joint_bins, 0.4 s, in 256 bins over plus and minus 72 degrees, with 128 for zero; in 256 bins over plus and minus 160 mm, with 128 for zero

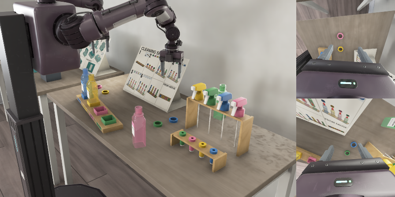R joints 116 30 -129 84 -67 24 -66, 560 -218 211, 0 0 -100, 45 -89 0, 78. L joints 123 59 -126 100 -80 14 27, 479 345 236, 0 0 -100, 98 -17 0, 80. Torso joints 779. Base. Camera -387 -1235 679, 57 72 -40, 79 -62 0

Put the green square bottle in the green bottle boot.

128 128 128 129 128 128 129 180 128 129 128 129 128 128 128 186 128 181 67 128
